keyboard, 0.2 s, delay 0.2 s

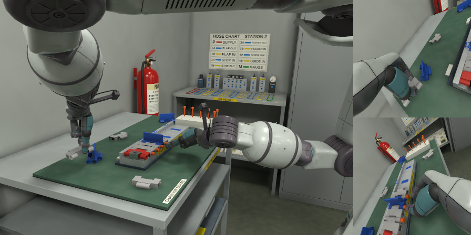R -7 360 974, -87 43 24, 37 24 90, 13, tips 21 35 153, 23 82 156, 9 54 93. L -307 331 868, 0 100 0, 54 0 -84, 11, tips 22 -35 153, 24 -77 155, 9 -55 84. Base. Camera 424, 0 25 97, 100 -2 0

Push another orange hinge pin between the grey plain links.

R> d18 r9 w25 i1 q3 l7 x2 middle 0 1 0 L> d29 r8 w22 e8 x11 thumb 1 -2 0 index 0 1 0 middle 0 -1 -1
